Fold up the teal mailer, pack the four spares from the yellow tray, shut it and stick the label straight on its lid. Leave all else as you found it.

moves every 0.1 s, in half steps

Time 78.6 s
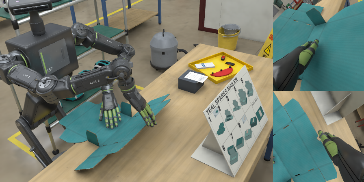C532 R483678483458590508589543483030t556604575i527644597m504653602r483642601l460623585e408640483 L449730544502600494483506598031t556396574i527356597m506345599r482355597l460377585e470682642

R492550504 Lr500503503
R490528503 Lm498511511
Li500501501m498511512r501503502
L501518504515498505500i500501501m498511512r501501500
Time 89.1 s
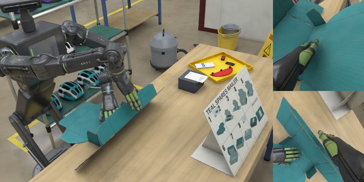C532 R471668505452584524581553475028t556604575i526640601m504653602r482647595l460623585e400626505 L449730542502600492483508598030t556396574i527356597m504347601r482355598l460377585e459680645

R513566507516530502500
R498582499515528501500
R489572496508518501500
R485548507e480528461
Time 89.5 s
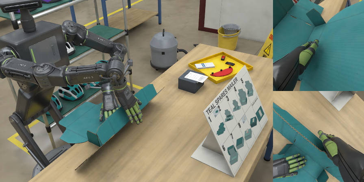C532 R472682506457581541575557466028t556604575i526640601m504653602r482647595l460623585e399636502 L449730542502600492483508598030t556396574i527356597m505346601r482355598l460377585e459680645

R472516518501500498500e464512445
R460494524502500494500e454504433
R454482522501498492500
R450478521502496488500i500503496
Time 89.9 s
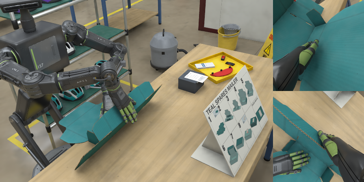C532 R464684511460582541577554466028t556604575i526641600m504653602r482647595l460623585e389638488 L449730542502600492483509598030t556396574i527356597m504347602r482355598l460377585e459680645

R448484520505494485500
R445492517508492484500i501503495
R447498511510488478500i501503495 Lm501521518
R449504505511486474500i501503495
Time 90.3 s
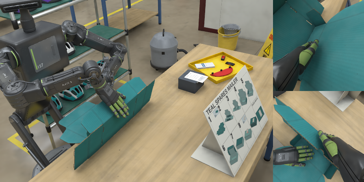C532 R454682515470585543586544473029t556604575i527642599m504653602r482647595l460623585e375641476 L449730542502600492483508598030t556396574i527356597m504347602r482355598l460377585e459680645

R452508504512484472500i500503495
R459508502511484474500i500502494
R477506500507492486500i499499499
R492502499i500501497
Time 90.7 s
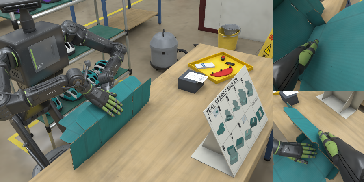C532 R446684516480586546594530484030t556604575i527644596m504653602r482647595l460623585e362648469 L449730542502600492483508598030t556396574i527356597m504347602r482355598l460377585e459680645

Ri500500501 Lm501520517
hold
hold
hold
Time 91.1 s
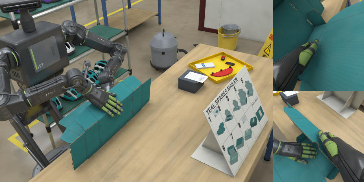C532 R446684516480586547594530484030t556604575i527644596m504653602r482647595l460623585e362648469 L449730542502600492483508598030t556396574i527356597m504347602r482355598l460377585e459680645

R494508494503492486500
R488516487507484475500
R483518483507482473500
R484516484507482473500i500499501
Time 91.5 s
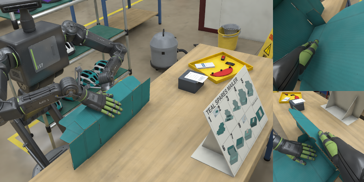C532 R444687513490587549599513496030t556604575i527644596m504653602r482647595l460623585e354653467 L449730542502600492483508598030t556396574i527356597m504347602r482355598l460377585e459680645

R489518483506482472500
R493518483504482472500
R498518482499482472500
R500516481497482471500
